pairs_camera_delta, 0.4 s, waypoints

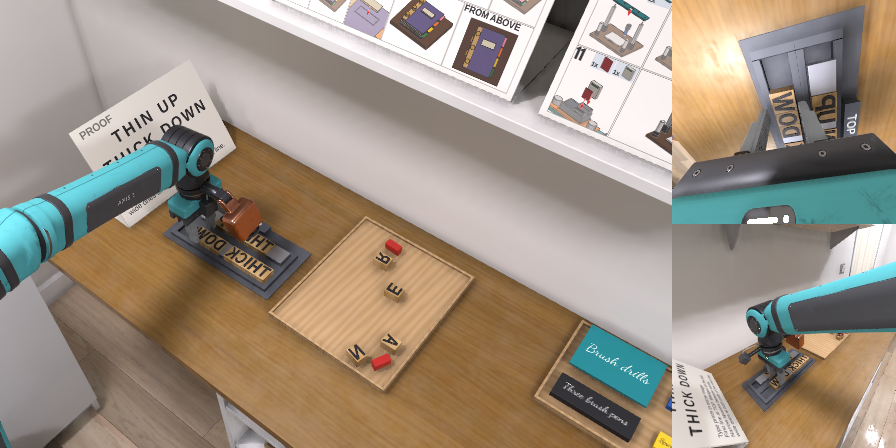R -285 12 1445, -1 67 74, 58 -60 55, 40. Base. Camera 1137, 1 -67 -75

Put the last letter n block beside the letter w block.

position x=+110 y=+58 z=-85 rotation rx=+0.3 ry=-15.5 rz=-17.8 grip=+3 | base forward=+0 left=+0 turn_left=+0.0
